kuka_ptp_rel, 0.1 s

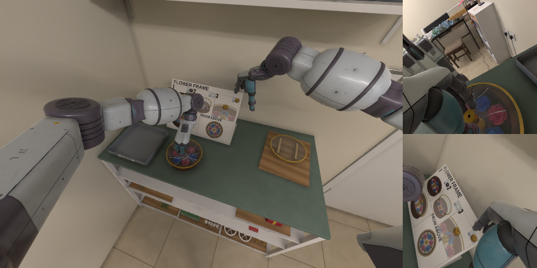R joints 74 62 -61 111 59 -68 36, 694 -297 313, 0 0 -100, 98 19 0, 83, tips 21 -14 152, 22 125 154, 8 54 93. L joints 86 10 -103 64 104 -102 -147, 635 -2 69, 0 0 -100, 92 -38 0, 27, tips 21 -35 153, 34 -82 155, 9 -82 154. Torso joints 554. Base. Head -9 48. Camera 125 -13 733, 67 -11 -74, -16 -99 0

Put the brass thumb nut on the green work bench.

L: GRIP(19.3)
L: SET_thumb({thumb_x 0.0, thumb_y -1.5, thumb_z 0.0})
L: SET_index({index_x 0.0, index_y 2.9, index_z 0.1})
L: SET_middle({middle_x 0.0, middle_y 2.0, middle_z 0.0})
